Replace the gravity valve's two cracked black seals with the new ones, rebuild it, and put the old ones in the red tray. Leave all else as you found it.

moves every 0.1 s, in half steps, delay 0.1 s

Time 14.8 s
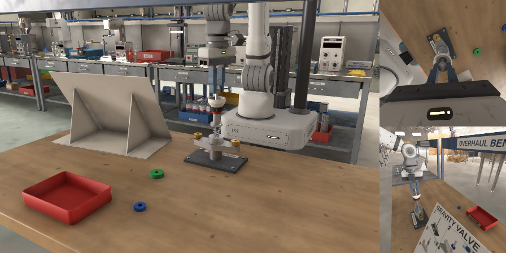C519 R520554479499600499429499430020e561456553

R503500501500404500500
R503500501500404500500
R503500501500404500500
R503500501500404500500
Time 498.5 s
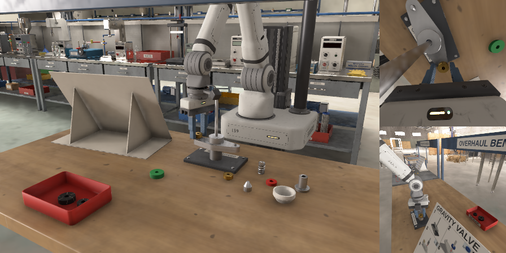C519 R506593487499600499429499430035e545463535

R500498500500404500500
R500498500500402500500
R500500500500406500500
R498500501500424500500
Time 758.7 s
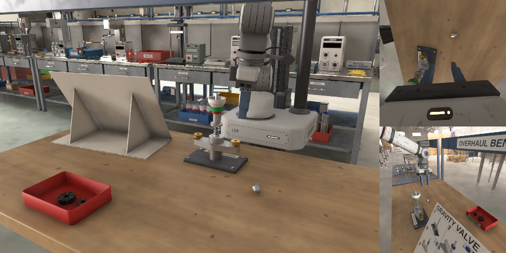C519 R533562442492599512470510405042e558467519

R506524488512530511500
R505522489512530511500
R505522489511530509500
R505522489513532508500
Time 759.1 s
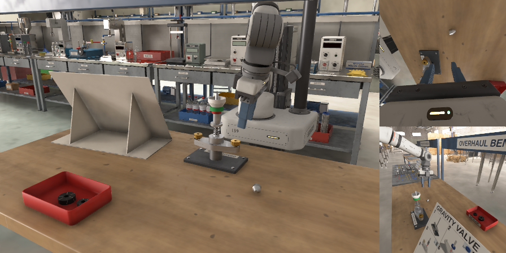C519 R534566440489597522452514413042e558472510

R506522488513532508500
R506522488514530510500
R508522490514530510500
R508522490511530509500
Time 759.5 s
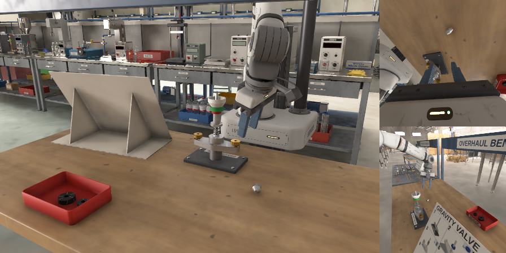C519 R536571438489593535431518430042e557479501

R508524490511530509500
R508524490513530508500
R509526489513532508500
R508526490511532509500
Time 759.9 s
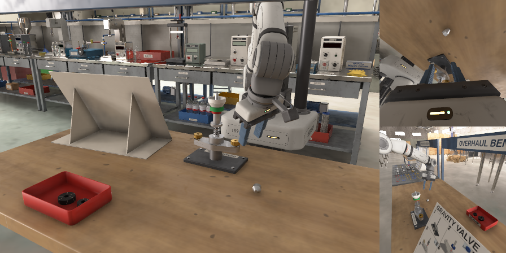C519 R538576436492589545416518449042e556486493

R507528493512530511500
R505530494514530510500
R507532493513530508500
R505532494513530508500
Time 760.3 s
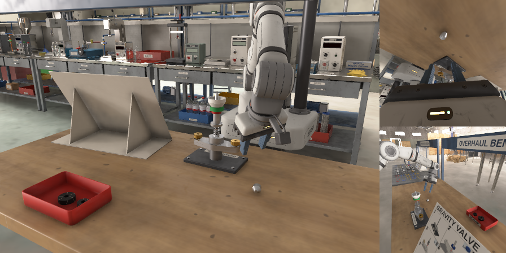C519 R540582434497584555406516471042e555495486

R507532495511530509500
R507532495511530509500
R506532498510528508500
R506532498510526508500
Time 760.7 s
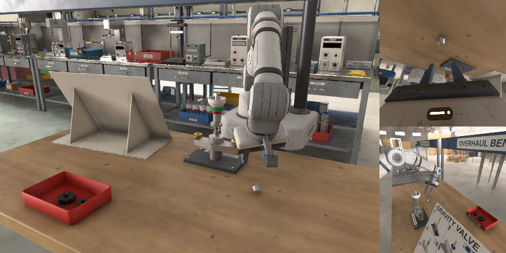C519 R542588433504579562401510493042e553504480

R506532501510526508500
R507532500512526506500
R506532498512526506500
R508530497510524508500
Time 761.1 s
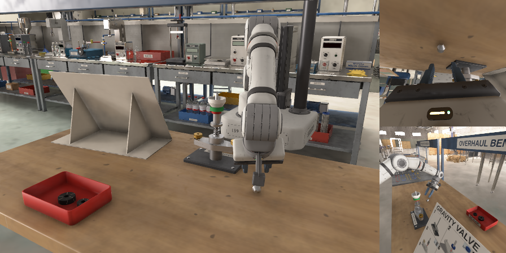C519 R543595433512574566401505513042e551511477

R506526498507522507500
R506520501506518505500
R503514501505512504500
R502508499503506501500
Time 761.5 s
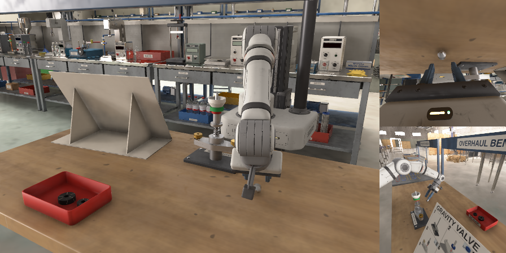C519 R544600433519571568404499527042e549517474

R502502499500502500500
hold
hold
hold
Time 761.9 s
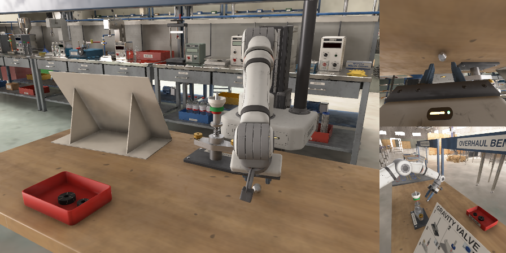C519 R545601433520570568404499529042e549519474

hold
R500502500
R500504500
R500508500
R498510501
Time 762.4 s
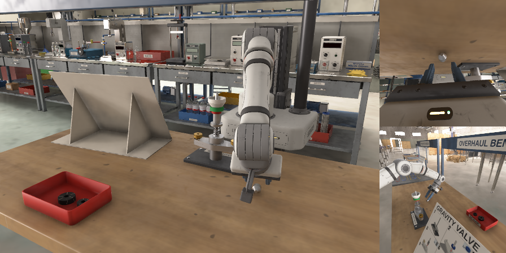C519 R545601432520571568404499529042e549519473

R498510501
R501510502
R501510502
R501512502
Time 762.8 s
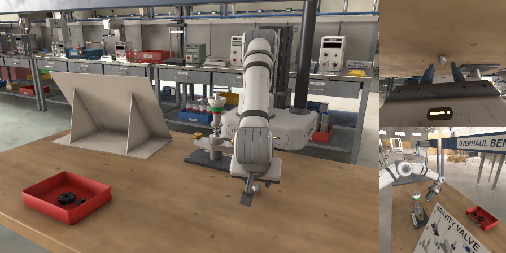C519 R545604433520571568404499529042e549520473

R500512500
R500510500
R500510500
R500510500
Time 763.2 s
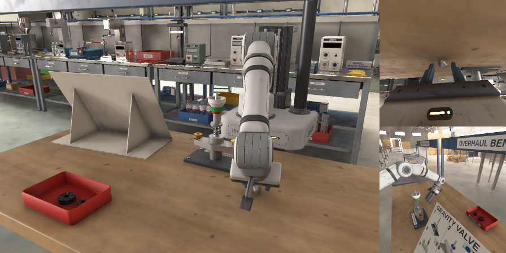C519 R545606433520570568404499529042e549521473

R500508500
R500506500
hold
hold
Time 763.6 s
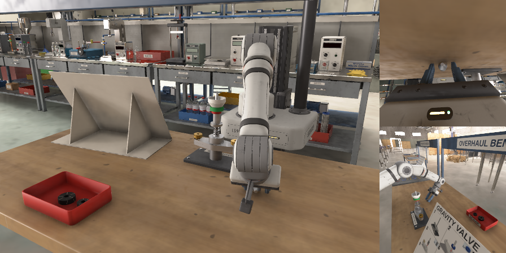C519 R545608433520570568404499529042e549523472

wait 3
R501500502500500500495
hold
hold
R500498500500500500495
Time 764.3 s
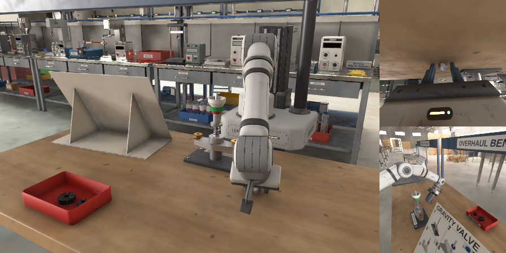C519 R545608433520570568404499529037e549522472

hold
R500500500500500500495
hold
R500500500500500500495
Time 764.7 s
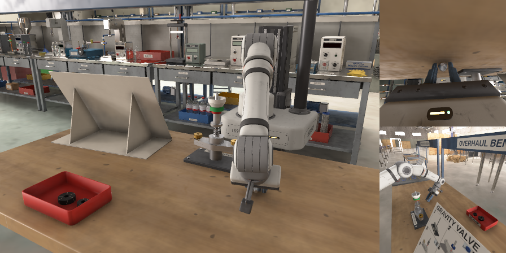C519 R545608433520570568404499529027e549523472

hold
R500500500500500500495
hold
hold
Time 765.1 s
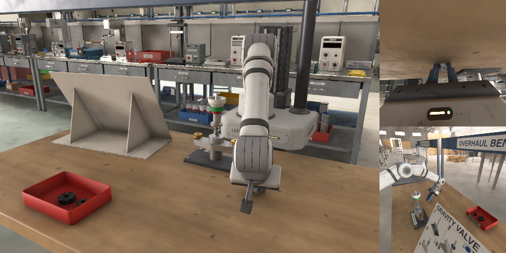C519 R545608433520570568404499529020e549523472

hold
R500500500500500500495
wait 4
R500498500
R501496502
R501492502
R500490500
R500490500
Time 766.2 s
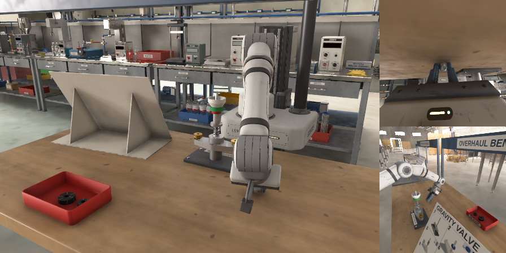C519 R545607433520570568404499529020e549522472

R500490500
R500488500
R500490500
R498492501
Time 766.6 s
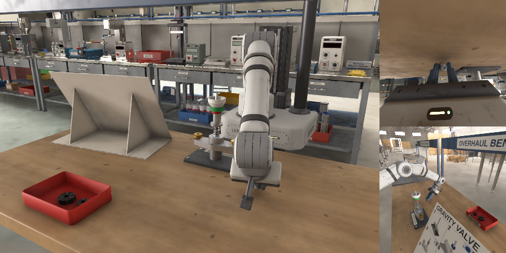C519 R545606433520570568404499529020e549521473

R499494503
hold
hold
hold
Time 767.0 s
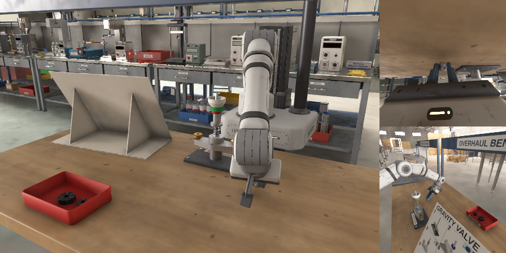C519 R545604433520570568404499529020e549520473

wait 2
R500498500498502501500
R500498500495504503500
R500498500495504506500
R500500500491504508500
R502500499490506510500
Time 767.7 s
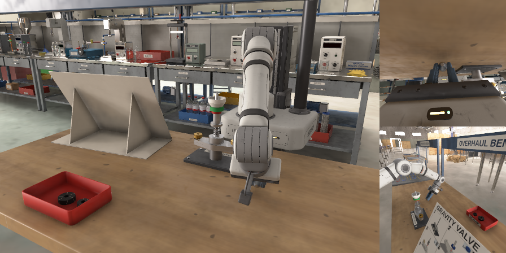C519 R545604433520572566405498531020e549518474

R502498499486508512500
R500498500487508514500
R500500500487508514500
R499500498487508514500
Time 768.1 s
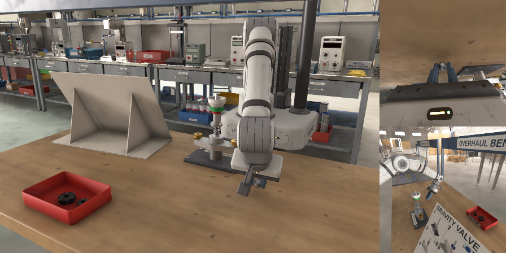C519 R545604433516579559407492536020e550511477

R500498500485508513500
R500498500485508513500
R500498500486508512500
R500500500487508514500
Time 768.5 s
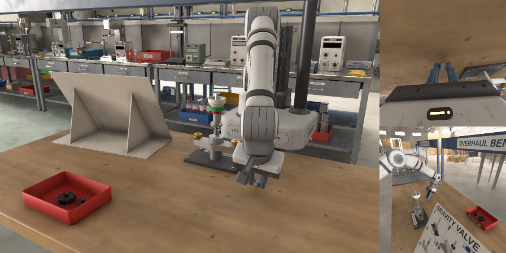C519 R545605432512586549410488543020e552504480

R500500500487508514500
R500498500487508514500
R500500500486508512500
R500498500486508512500
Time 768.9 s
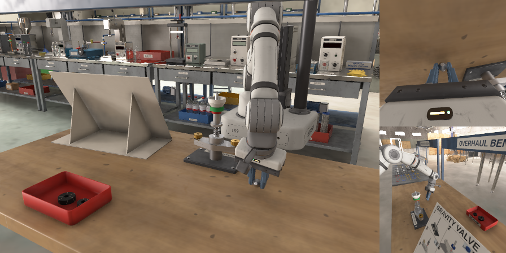C519 R545605432506591541414484549020e554498484

R500498500487508514500
R500498500487508514500
R502500499486508512500
R500498500486508512500
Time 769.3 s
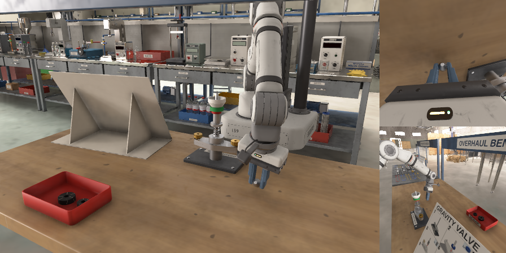C519 R545605432500595532419481556020e556493487

R500498500487510514500
R500498500486508515500
R500500500485508513500
R500500500486508512500
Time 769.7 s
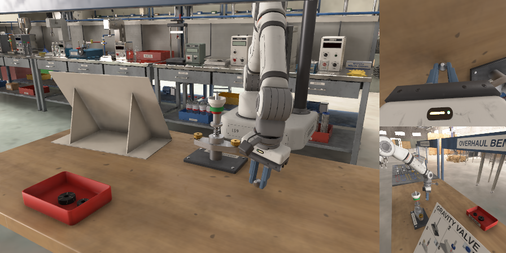C519 R545605432492597522425480563020e558489491

R500500500487508514500
R500500500487508514500
R500498500487508514500
R500498500486508512500
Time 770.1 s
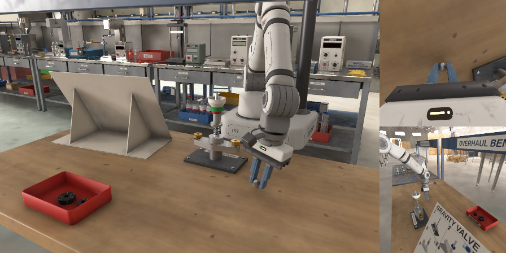C519 R544606431484598513431479569020e560485494

R500500500486508512500
R500498500487508514500
R500500500487508514500
R502500499486508512500
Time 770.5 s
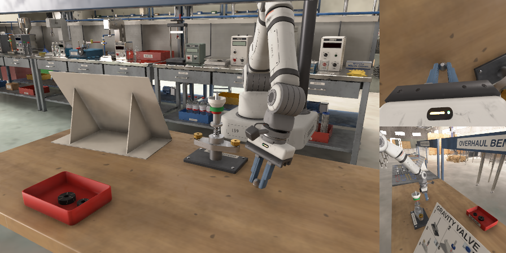C519 R544606431476597505437480575020e563483496

R500500500486508512500
R498500501487508514500
R500500500486508515500
R500500500486508515500
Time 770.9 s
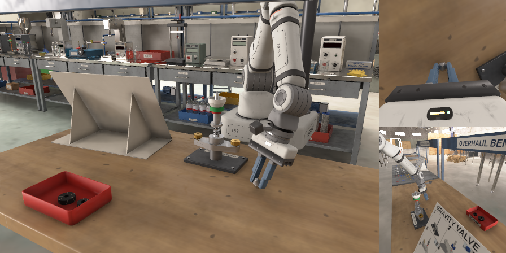C519 R544606431467594497443482580020e565482497

R500500500486508512500
R500502500486510512500
R499502498487508514500
R500502500487508514500
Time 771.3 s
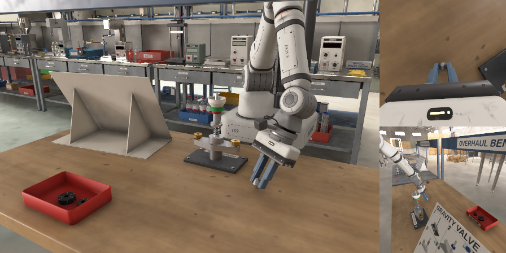C519 R544606430458590490450486585020e568481498

R500502500487508514500
R500500500487508514500
R500500500487508514500
R498500501486508512500
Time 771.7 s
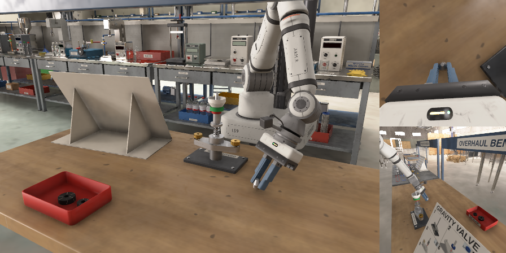C519 R544607430449585485456489589020e571482497

R500502500485508513500
R500502500486508515500
R500502500487508514500
R500502500488508511500
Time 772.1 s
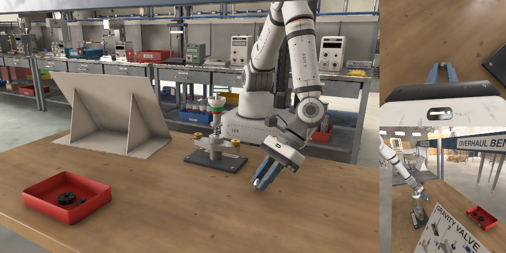C519 R543607430440578480462495592020e574483495

R500502500490506510500
R500502500493504507500
R500500500496504505500
R501500502
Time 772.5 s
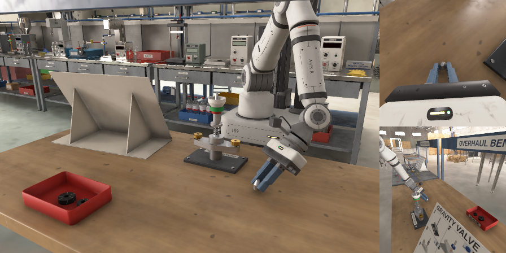C519 R543608430434572477467499594020e576485494

hold
hold
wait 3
R498500501
R498502501
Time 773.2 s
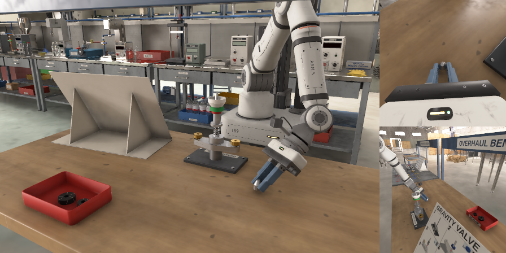C519 R543608430433571478468500595020e577486493

R500504500
hold
R500502500
hold
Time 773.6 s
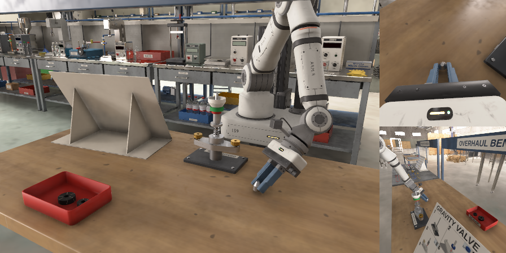C519 R543609430433571478468499595020e577486493

R500502500
R500502500
R500502500
hold
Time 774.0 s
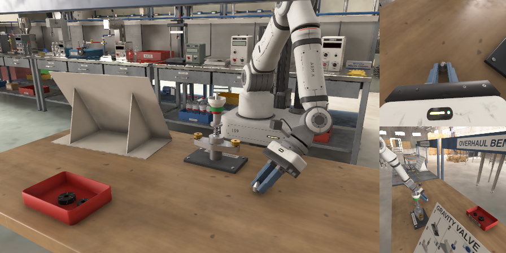C519 R543609430433571478468500595020e577486493

R500500500
R500500500
hold
hold
hold
R500500500500500500520
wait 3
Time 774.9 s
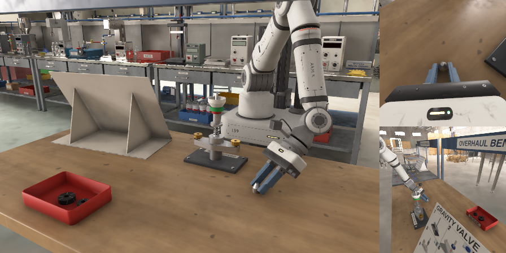C519 R543609430433571478468500595030e577487492

hold
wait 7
R500496500502498496500
R500492500503496491500
R501486502504494485500
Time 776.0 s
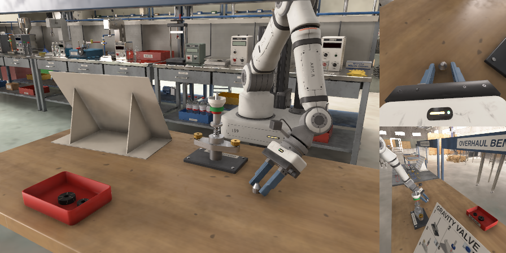C519 R543609430434572478467499594040e577486493

R502484503506494481500
R504480502510492479500
R504480502513488476500
R503484501513484476500
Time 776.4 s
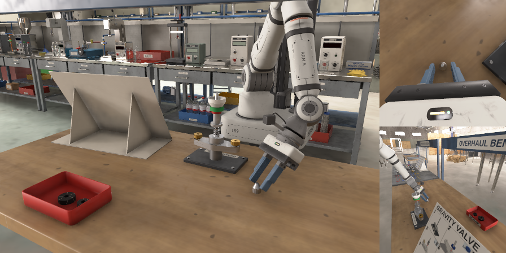C519 R544606430445580478463499593040e573481498

R500488500514480478500
R499494498516476481500
R501494497515474483500
R502496499513474484500
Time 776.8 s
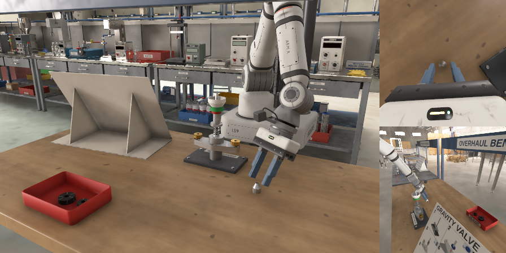C519 R544603430461590481450496586040e568477502

R501498502514474485500
R500498500514474485500
R500498500516474484500
R500498500514474485500
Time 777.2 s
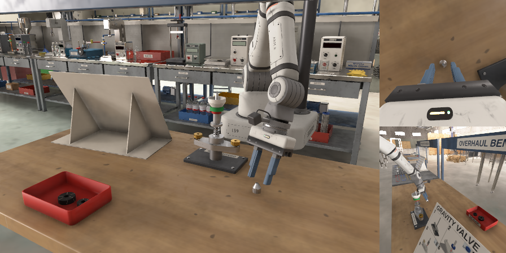C519 R545603430474595484434495575040e564477503

R500500500514472485500
R500500500514472485500
R500500500513472486500
R501500502512470489500
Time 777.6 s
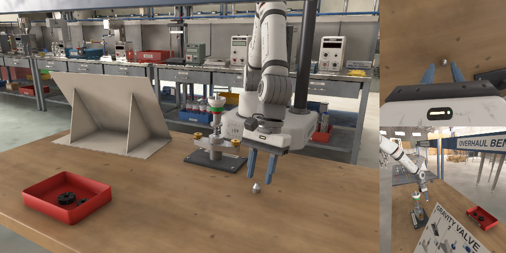C519 R545602431487599491420495560040e560478502

R501500502510470490500
R498500501512470492500
R498500501510468493500
R498502501507468495500
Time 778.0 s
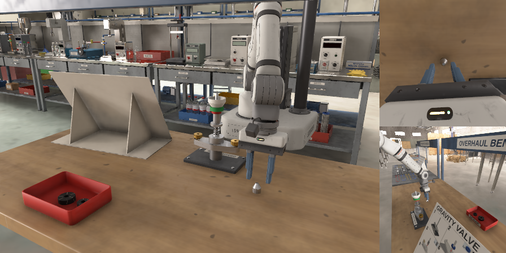C519 R545602431495600497409497542040e558479500

R501502502504468495500
R501502502503468498500
R500502500502468499500
R500502500500466500500
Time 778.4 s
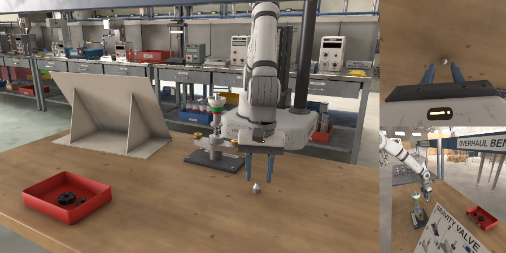C519 R545603431499600500402499519040e557481499

R500502500500468500500
R500502500500470500500
R500502500500474500500
R500502500500478500500
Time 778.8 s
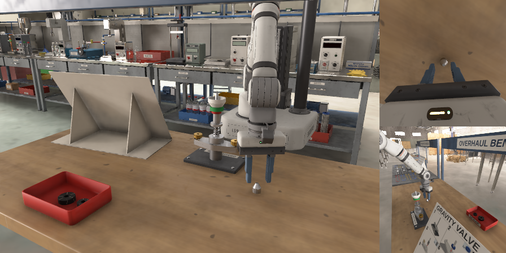C519 R545603431499600500400499496040e556481499

R499502503500484500500
hold
R500500500
hold
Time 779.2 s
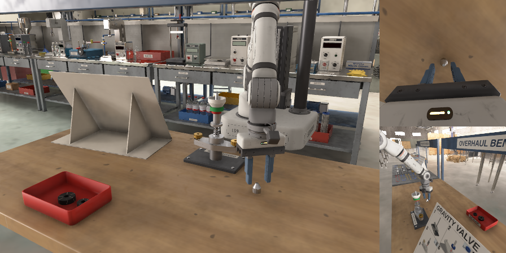C519 R544604432499600500401499484040e556481499

hold
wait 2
R500504500
R497508499
R497510499
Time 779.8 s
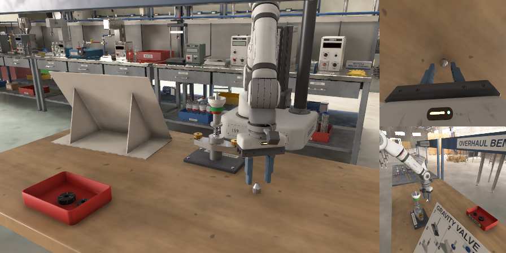C519 R544604431499600500401499484040e556481498

R499510498
R499510498
R499510498
R498510501
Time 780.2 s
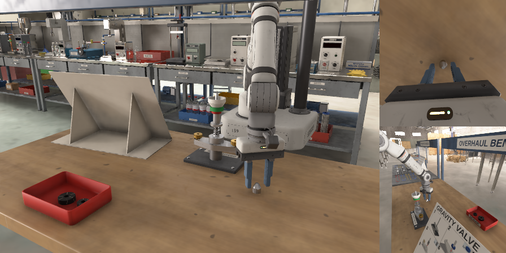C519 R544606431499600500401499484040e556483497

R500510500
R500510500
R500510500
R500510500
